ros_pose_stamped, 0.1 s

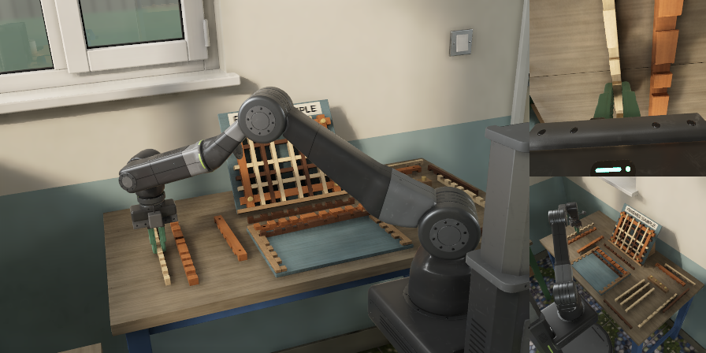R 486 563 816, 0 0 -100, 0 -100 0, 11. Base. Camera -788 621 1481, 90 -25 -36, -29 -95 -6
pose: {position: {x: 0.4860, y: 0.5627, z: 0.8164}, orientation: {x: 1.000, y: 0.001, z: 0.002, w: 0.001}}
gripper: {position: 0.0113}
base: {forward: 0.0000, left: 0.0000, turn_left: 0.000}

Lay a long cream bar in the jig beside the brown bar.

pose: {position: {x: 0.4855, y: 0.5621, z: 0.8273}, orientation: {x: 1.000, y: 0.001, z: 0.002, w: 0.001}}
gripper: {position: 0.0003}
base: {forward: -0.0001, left: 0.0000, turn_left: 0.000}
